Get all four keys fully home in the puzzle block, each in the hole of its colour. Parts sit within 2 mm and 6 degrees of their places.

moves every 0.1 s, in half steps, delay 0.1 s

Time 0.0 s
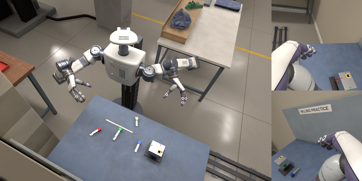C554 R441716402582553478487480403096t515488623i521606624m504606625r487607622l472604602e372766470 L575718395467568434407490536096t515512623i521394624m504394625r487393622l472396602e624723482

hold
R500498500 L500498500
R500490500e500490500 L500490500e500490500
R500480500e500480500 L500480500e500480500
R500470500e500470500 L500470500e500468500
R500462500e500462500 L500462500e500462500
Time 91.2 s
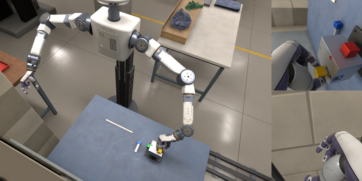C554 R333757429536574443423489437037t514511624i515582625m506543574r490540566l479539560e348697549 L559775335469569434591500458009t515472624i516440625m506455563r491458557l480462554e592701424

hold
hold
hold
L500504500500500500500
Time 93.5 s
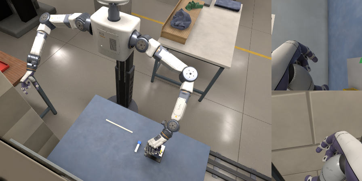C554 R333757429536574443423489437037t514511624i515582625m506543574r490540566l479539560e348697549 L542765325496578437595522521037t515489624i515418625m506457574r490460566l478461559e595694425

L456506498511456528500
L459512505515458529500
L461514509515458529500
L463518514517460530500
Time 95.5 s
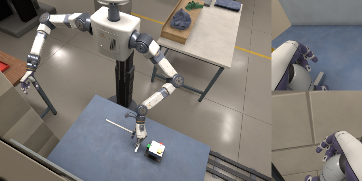C554 R333757429536574443423489437037t514511624i515582625m506543574r490540566l479539560e348697549 L519784353470590468459518589037t515489624i515418625m506457574r490460566l478461559e585730445

L520510532504454524500
L524510529502454523500
L529508528500454522500
L533508526498452522500
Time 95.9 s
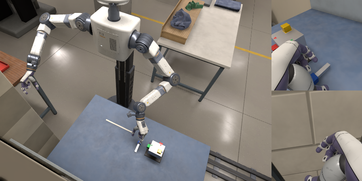C554 R333757429536574443423489437037t514511624i515582625m506543574r490540566l479539560e348697549 L523786359467585460431507572037t515489624i515418625m506457574r490460566l478461559e581737455

L534508524494452520500e473532549
L532510520492456516500e472530544
L528510515490464512500e472526537
L518512509490472508500e473522528
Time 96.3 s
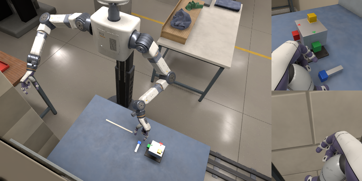C554 R333757429536574443423489437037t514511624i515582625m506543574r490540566l479539560e348697549 L530787363470579447413500549037t515489624i515418625m506457574r490460566l478461559e576743464

L510512506492482505500
L503508502494490501500
hold
hold
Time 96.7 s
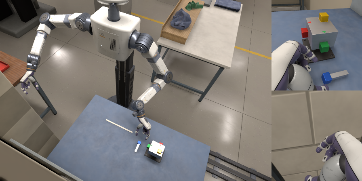C554 R333757429536574443423489437037t514511624i515582625m506543574r490540566l479539560e348697549 L531789363474576441409500541037t515489624i515418625m506457574r490460566l478461559e573745466

hold
hold
hold
L501500498
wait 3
L497514493t500495500i500505500
L494528487
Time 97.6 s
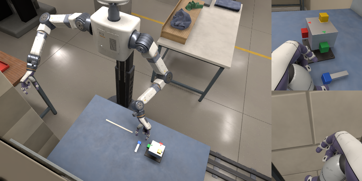C554 R333757429536574443423489437037t514511624i515582625m506543574r490540566l479539560e348697549 L531791362474576441409500541033t515487624i515421626m506457574r490460566l478461559e572745466

L492538483t500495500i500505500
L492538483t500496500i500505500
L494538484t500496500i500505500
L494534484t500496500i500505500
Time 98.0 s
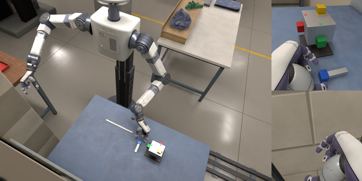C554 R333757429536574443423489437037t514511624i515582625m506543574r490540566l479539560e348697549 L530797359474576441409500541026t515482624i515426626m506457574r490460566l478461559e568748464

L494528487t500496500i500505500
L494520491t500496500i500506500
L496510495t500496500i500506500
Lt500496500i500506500
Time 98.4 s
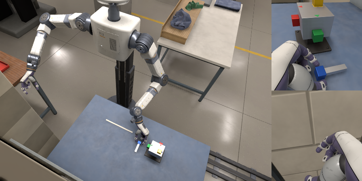C554 R333757429536574443423489437037t514511624i515582625m506543574r490540566l479539560e348697549 L529802357474576441409500541017t515477624i515433626m506457574r490460566l478461559e565749462

L500502500t499496500i500506500
Lt499496500i500506500e506498494
Lt500496500i501506500
Lt500499500i500503499
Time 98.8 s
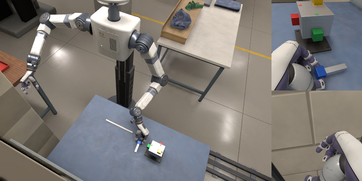C554 R333757429536574443423489437037t514511624i515582625m506543574r490540566l479539560e348697549 L529802357474576441409500541012t515474625i515438626m506457574r490460566l478461559e566749462

L500500500t501485496i502516494m500500499r500500499l501499499
Lt503470489i505529486m500500497r500500497l501499497
Lt505460481i508537479
L500496500t505461482m500500497r500500497l501500497
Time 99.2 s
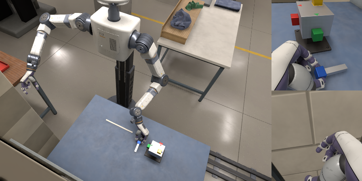C554 R333757429536574443423489437037t514511624i515582625m506543574r490540566l479539560e348697549 L529802357474576441409500541008t515472624i516440625m506457571r490460563l479460557e566749462

L500478500i507537479m500500497r500500497l500500498
L500456500m500500497l500500498
L502428501m500500497r500500497l500500498
L500406500e527482491
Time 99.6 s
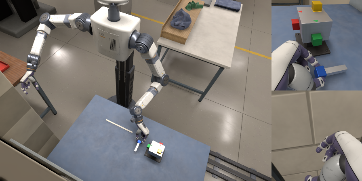C554 R333757429536574443423489437037t514511624i515582625m506543574r490540566l479539560e348697549 L529794357474576441409500541008t515471624i516439625m507456568r490460560l479460554e568748462

L501386498m500500497r500499497l500499498e530478483
L499382497e526480478
L501384498m500500497l500499498e519484477
L498392499m500499498r500499498e515486472
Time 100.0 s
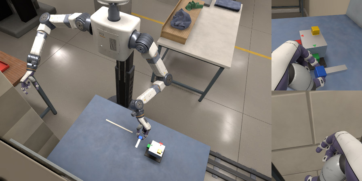C554 R333757429536574443423489437037t514511624i515582625m506543574r490540566l479539560e348697549 L529772357474576441409500541008t515471624i516439625m507456565r490459558l478459552e573744458

L500410500e510488473
L500436500e506492480
L500464500m500499499r499498499l500499499e503494488
hold
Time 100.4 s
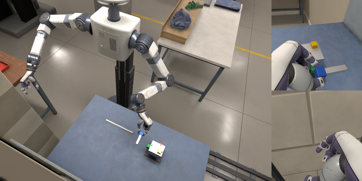C554 R333757429536574443423489437037t514511624i515582625m506543574r490540566l479539560e348697549 L529758357474576441409500541009t515471624i516439625m507455563r490458556l478459551e574742454

hold
hold
Ll502503503
hold
hold
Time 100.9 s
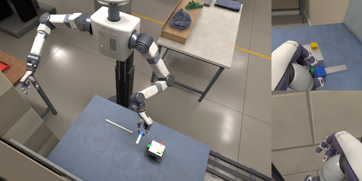C554 R333757429536574443423489437037t514511624i515582625m506543574r490540566l479539560e348697549 L529758357474576441409500541009t515471624i516439625m507455563r490457556l479461552e574742454

Ll501501502
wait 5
B500503500
B500512500
B500526500
